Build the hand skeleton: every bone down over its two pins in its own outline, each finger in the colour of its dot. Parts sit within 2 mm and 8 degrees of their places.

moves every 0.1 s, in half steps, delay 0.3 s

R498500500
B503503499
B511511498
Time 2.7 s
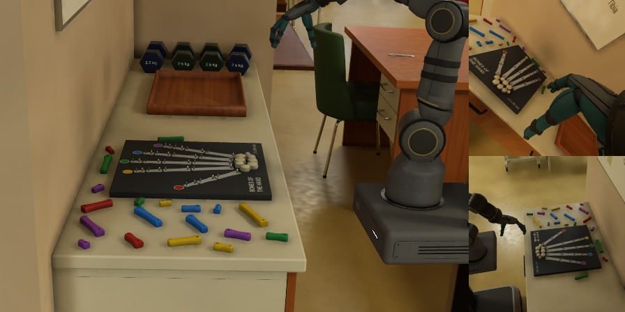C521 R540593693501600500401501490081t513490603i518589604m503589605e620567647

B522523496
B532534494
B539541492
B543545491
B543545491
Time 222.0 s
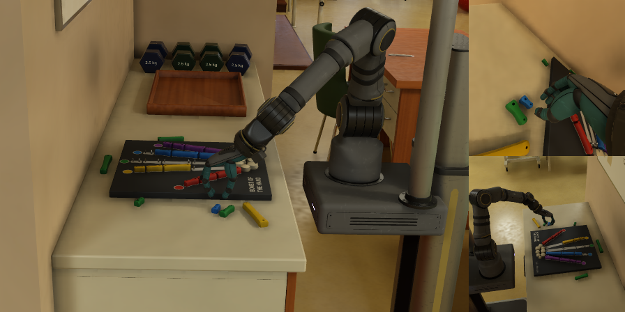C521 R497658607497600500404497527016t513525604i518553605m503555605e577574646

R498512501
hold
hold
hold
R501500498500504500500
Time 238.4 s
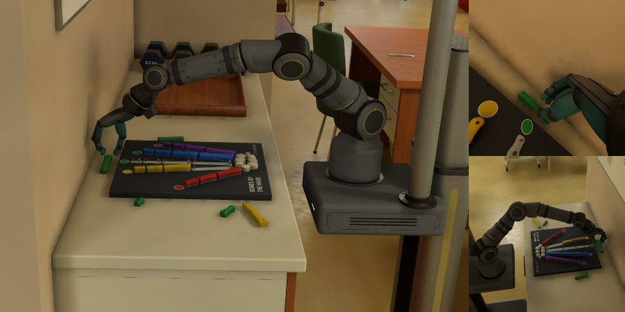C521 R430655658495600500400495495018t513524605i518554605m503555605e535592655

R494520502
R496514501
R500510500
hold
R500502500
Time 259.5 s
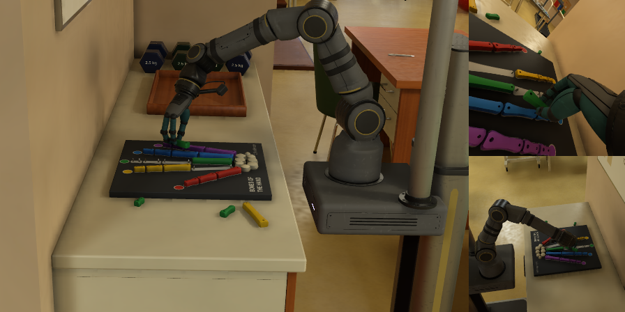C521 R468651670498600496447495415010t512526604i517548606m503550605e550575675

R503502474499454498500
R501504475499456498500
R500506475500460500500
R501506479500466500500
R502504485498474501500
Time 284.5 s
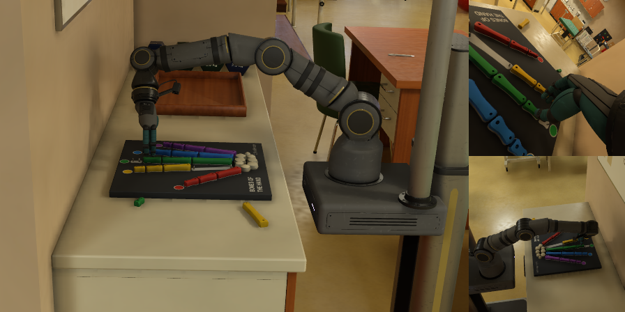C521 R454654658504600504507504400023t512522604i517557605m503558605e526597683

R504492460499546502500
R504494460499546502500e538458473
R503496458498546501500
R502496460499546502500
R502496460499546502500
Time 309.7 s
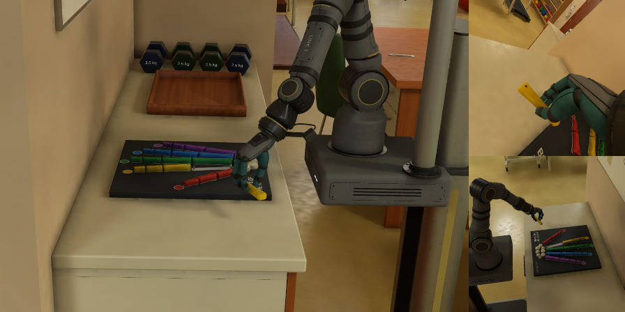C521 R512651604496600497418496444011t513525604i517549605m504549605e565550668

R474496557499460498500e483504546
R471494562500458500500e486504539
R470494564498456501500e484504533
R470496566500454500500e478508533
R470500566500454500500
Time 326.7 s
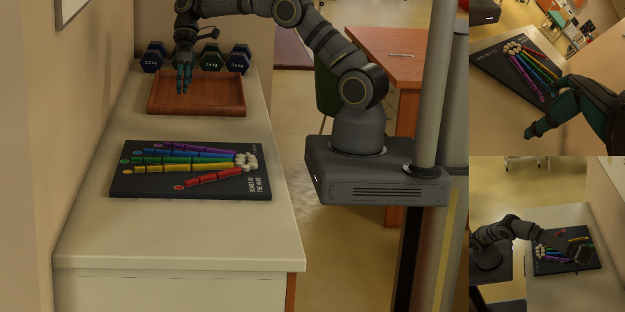C521 R471629717501600501490501400081t512490603i518589604m503590605e538573705

hold
hold
hold
hold
hold
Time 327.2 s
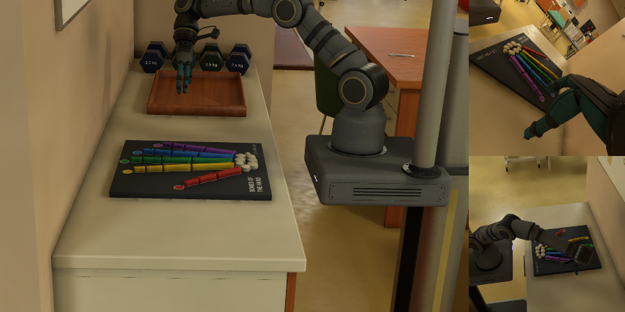C521 R470629717501600501490501400081t512490603i518589604m503590605e538573705

hold
hold
hold
hold
hold
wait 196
done
